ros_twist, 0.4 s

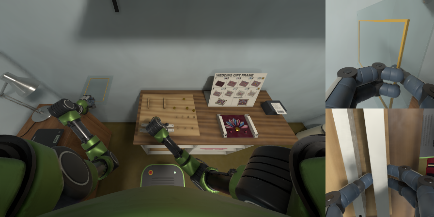R 417 46 870, 0 0 -100, -100 0 0, 17, tips 0 -17 144, 12 17 146, -12 17 146. L 578 485 1061, 93 1 -38, -38 0 -93, 0, tips 0 24 145, 12 19 116, -12 19 116. Base. Head 0 57. Camera 118 1 1654, 53 0 -85, 0 -100 0

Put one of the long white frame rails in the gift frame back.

right_twist: {linear: {x: -0.001, y: -0.001, z: 0.074}, angular: {x: 0.00, y: 0.00, z: -0.01}}
right_gripper: {position: 0.002}
right_thumb: {thumb_x: 0.000, thumb_y: 0.000, thumb_z: 0.000}
right_index: {index_x: 0.000, index_y: 0.000, index_z: 0.000}
right_middle: {middle_x: 0.000, middle_y: 0.000, middle_z: 0.000}
left_twist: {linear: {x: 0.000, y: 0.000, z: 0.000}, angular: {x: 0.00, y: 0.00, z: 0.00}}
left_gripper: {position: 0.001}
left_thumb: {thumb_x: 0.000, thumb_y: 0.000, thumb_z: 0.000}
left_index: {index_x: 0.000, index_y: 0.000, index_z: 0.000}
left_middle: {middle_x: 0.000, middle_y: 0.000, middle_z: 0.000}
cmd_vel: {linear: {x: 0.000, y: 0.000}, angular: {z: 0.000}}
head: {pan: 0.00, tilt: 0.00}
